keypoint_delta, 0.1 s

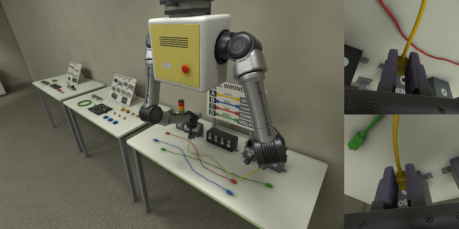R 458 791 828, 19 98 11, -49 0 87, 15. L 95 791 1153, 7 98 19, -93 0 38, 15. Base. Camera 876, -3 47 88, 100 6 0

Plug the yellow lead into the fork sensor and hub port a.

R518504490491500520501500491 L533500483523500493492500498 B500500500
